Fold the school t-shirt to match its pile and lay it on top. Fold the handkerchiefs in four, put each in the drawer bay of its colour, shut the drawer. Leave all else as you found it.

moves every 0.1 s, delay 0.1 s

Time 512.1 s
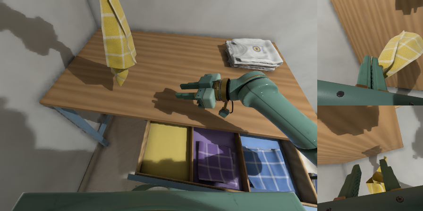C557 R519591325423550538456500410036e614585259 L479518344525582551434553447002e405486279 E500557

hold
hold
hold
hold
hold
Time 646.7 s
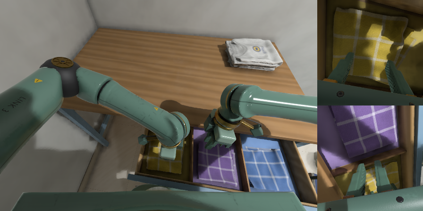C557 R545618285488597477485475404018e620559276 L509632284501600499516500599060e444555305 E500557

L490469502500500498500
L487471502499500498500
L483474504498500498500
L479478505497500498500
L474481506497500498500
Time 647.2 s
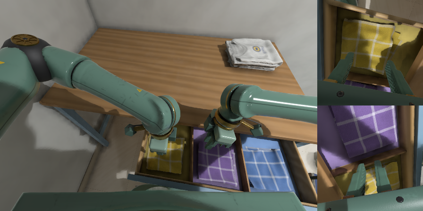C557 R545618285488597477485475404018e620559276 L502617286505600498516501599060e434544307 E500557

L470484506496500498500
L469488506496500498500
L469493505496500498500
L472495505496500499500
L476496505496499499500
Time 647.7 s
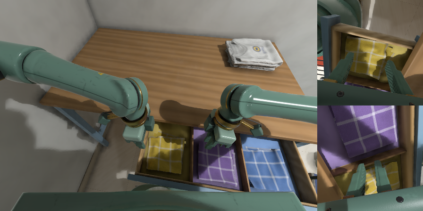C557 R545618285488597477485475404018e621559276 L487610289509599491516507598060e413539303 E500557

L480498504
L484499503498500500500
L491499501
hold
hold
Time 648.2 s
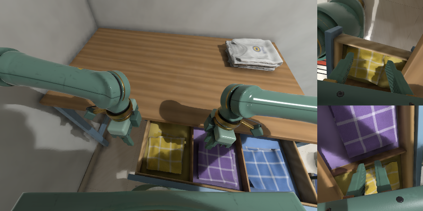C557 R545618285488597477485475404018e621559276 L479609290510599487516511598060e402539298 E500557

hold
L500499500
R500501500e499502497 L499497500e498500498
Re499501495 L499494500e498496496
Re498497495 L500492500e499491496
Re498495496 L500490499e500487497
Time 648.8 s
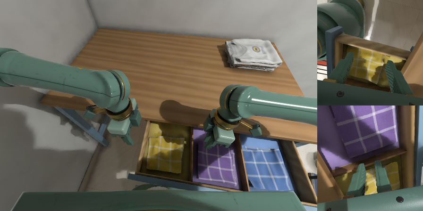C557 R545620286488597477485475404018e620560275 L478609291510599488516511598060e402539298 E500557

Re498494495 L500488500e500485496
Re497493494 L500485500e500483495
R499500499e497491494 L500483499e500481495
Re496490494 L500482499501500500500e500480494
Re496489493 L500481500e500479494
